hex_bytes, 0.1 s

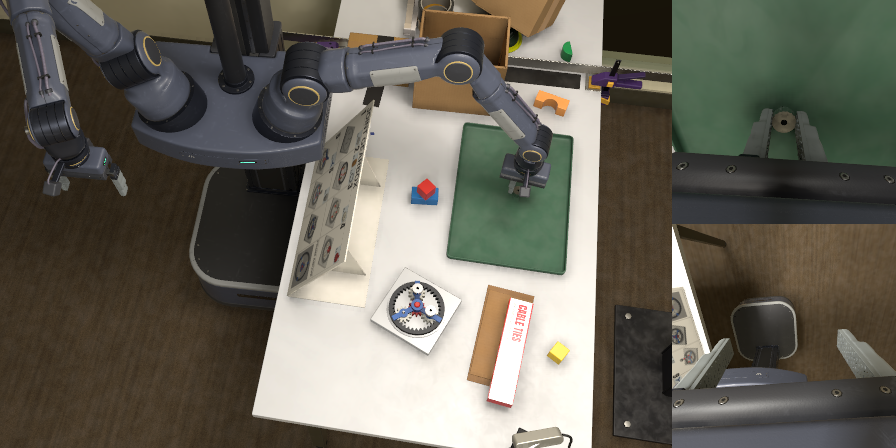R -536 1353 766, 0 100 0, -99 0 13, 110. L 395 1760 962, -1 100 0, -95 -1 30, 23. Base. Camera 1792, -3 90 44, 100 4 0

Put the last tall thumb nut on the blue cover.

8008008008008008000007F87FE79F800800800FFF800800800
